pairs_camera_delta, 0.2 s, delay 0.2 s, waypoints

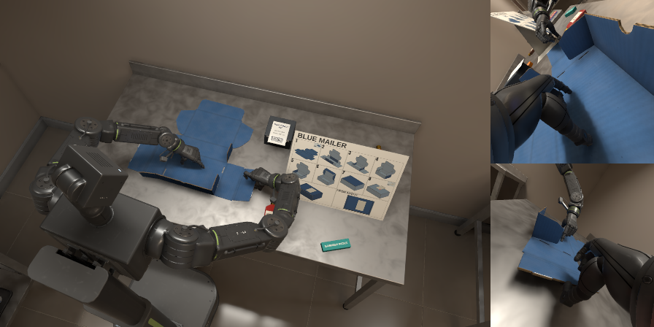R 21 80 1575, -43 33 84, -72 -69 -10, 27, tips 11 12 91, 13 66 92, 5 36 62, -8 34 55, -18 33 50. L -224 7 1650, 2 50 87, -98 -15 11, 58, tips 12 11 102, 14 -83 106, 5 -36 62, -9 -33 56, -18 -33 50. Base. Camera 1444, 0 -50 -87

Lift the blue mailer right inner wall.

R: position x=+7 y=+6 z=+21 rotation rx=+0.1 ry=-0.5 rz=+0.4 thumb thumb_x=+1 thumb_y=+1 thumb_z=+0 index index_x=+0 index_y=+0 index_z=+0 middle middle_x=+0 middle_y=+0 middle_z=+0 little little_x=+0 little_y=+0 little_z=-1 | L: position x=-2 y=+9 z=+11 rotation rx=-0.2 ry=-1.0 rz=+0.3 grip=-15 thumb thumb_x=+3 thumb_y=-5 thumb_z=+1 index index_x=+2 index_y=+9 index_z=+2 middle middle_x=+0 middle_y=+0 middle_z=+0 ring ring_x=+0 ring_y=+0 ring_z=+0 little little_x=-1 little_y=+0 little_z=+0 | base forward=+0 left=+0 turn_left=-0.1
